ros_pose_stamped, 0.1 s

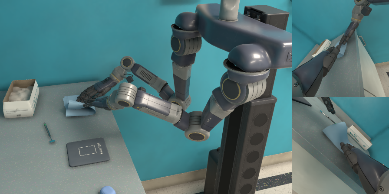R 421 -390 850, 21 3 -98, 97 15 21, 30, tips 55 104 75, 27 143 97, 4 154 101, -18 144 98, -40 123 85. L 435 -158 917, 10 -23 -97, -39 89 -25, 30, tips 56 -104 74, 26 -144 97, 5 -154 102, -17 -145 98, -40 -121 88. Camera 604 929 1584, -26 -85 -46, -96 29 1
right_pose: {position: {x: 0.4205, y: -0.3902, z: 0.8497}, orientation: {x: 0.647, y: 0.755, z: 0.078, w: 0.070}}
right_gripper: {position: 0.0298}
right_thumb: {thumb_x: 0.0553, thumb_y: 0.1038, thumb_z: 0.0747}
right_index: {index_x: 0.0269, index_y: 0.1433, index_z: 0.0971}
right_middle: {middle_x: 0.0039, middle_y: 0.1539, middle_z: 0.1012}
right_ring: {ring_x: -0.0176, ring_y: 0.1445, ring_z: 0.0978}
right_little: {little_x: -0.0400, little_y: 0.1227, little_z: 0.0853}
left_pose: {position: {x: 0.4355, y: -0.1578, z: 0.9167}, orientation: {x: -0.206, y: 0.971, z: -0.122, w: 0.026}}
left_gripper: {position: 0.0300}
left_thumb: {thumb_x: 0.0557, thumb_y: -0.1037, thumb_z: 0.0742}
left_index: {index_x: 0.0265, index_y: -0.1438, index_z: 0.0965}
left_middle: {middle_x: 0.0047, middle_y: -0.1537, middle_z: 0.1018}
left_ring: {ring_x: -0.0173, ring_y: -0.1446, ring_z: 0.0977}
left_little: {little_x: -0.0396, little_y: -0.1206, little_z: 0.0882}

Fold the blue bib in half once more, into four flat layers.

right_pose: {position: {x: 0.4204, y: -0.3902, z: 0.8477}, orientation: {x: 0.648, y: 0.755, z: 0.075, w: 0.065}}
right_gripper: {position: 0.0273}
right_thumb: {thumb_x: 0.0560, thumb_y: 0.1035, thumb_z: 0.0743}
right_index: {index_x: 0.0270, index_y: 0.1432, index_z: 0.0972}
right_middle: {middle_x: 0.0037, middle_y: 0.1502, middle_z: 0.1057}
right_ring: {ring_x: -0.0178, ring_y: 0.1443, ring_z: 0.0981}
right_little: {little_x: -0.0400, little_y: 0.1226, little_z: 0.0854}
left_pose: {position: {x: 0.4195, y: -0.1841, z: 0.9134}, orientation: {x: -0.277, y: 0.952, z: -0.124, w: 0.037}}
left_index: {index_x: 0.0273, index_y: -0.1436, index_z: 0.0967}
left_middle: {middle_x: 0.0047, middle_y: -0.1536, middle_z: 0.1019}
left_ring: {ring_x: -0.0173, ring_y: -0.1445, ring_z: 0.0977}
left_little: {little_x: -0.0403, little_y: -0.1230, little_z: 0.0848}
